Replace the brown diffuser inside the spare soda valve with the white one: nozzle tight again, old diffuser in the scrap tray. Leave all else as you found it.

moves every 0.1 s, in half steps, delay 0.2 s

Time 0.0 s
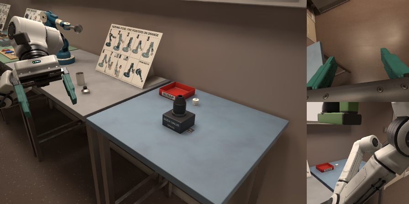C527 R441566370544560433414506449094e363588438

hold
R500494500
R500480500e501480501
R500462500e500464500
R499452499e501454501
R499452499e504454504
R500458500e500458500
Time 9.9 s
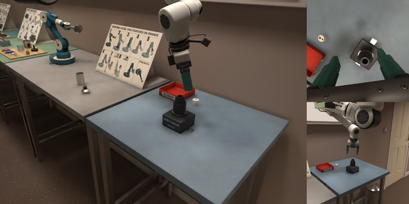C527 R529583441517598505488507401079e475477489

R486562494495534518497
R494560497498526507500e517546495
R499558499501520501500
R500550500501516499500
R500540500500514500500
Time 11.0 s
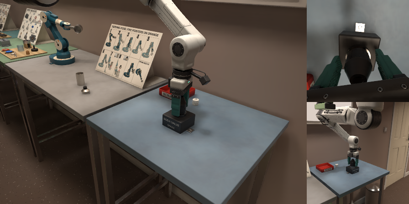C527 R526605439500600500453500412072e481496488

R500500500500500500495
hold
hold
R497498500500500500487
R496498501500500500460
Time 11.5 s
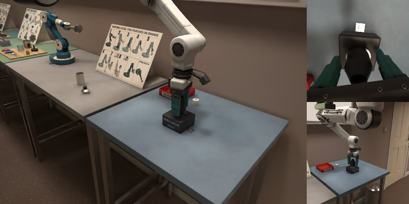C527 R526605439500600500453500412070e481496488

R497498500500500500460
R500498500500500500460
R500498500500500500460
R500498500500496500490
R500498500500470500490e503494497
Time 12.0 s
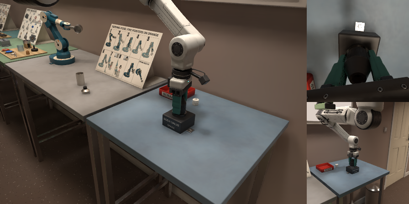C527 R525605440500600500453500412046e481496488

R500498500500440500490
R500498500500412500500
R500498500500394500500e500502500
R500498500500386500500
R500498500500384500500e499500501
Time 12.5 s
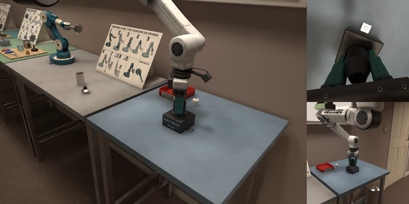C527 R525605440500600500500500400046e481496488

R500498500500386500500e499500501
R500498500500386500500e499500501
R500498500500386500500e499502501
R500498500500386500500e499500501
R500498500499386499500
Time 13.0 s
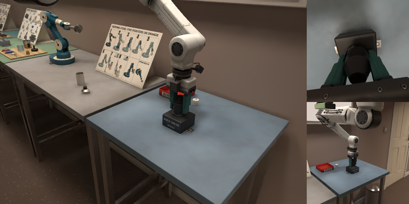C527 R525605439500600500587500450046e481497488

R500498500499386499500e499504501
R500498500499386499500
R500498500499386499500e499502501
R500498500499386499500
R500498500499386499500e497502503
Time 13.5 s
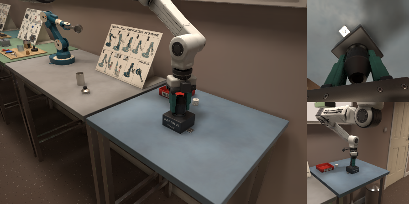C527 R525605439500600500587500550046e480498489

R500498500499386499500
R500498500499386499500e497502503
R500498500499386499500
R500498500499386499500e496504504
R500498500499386499500
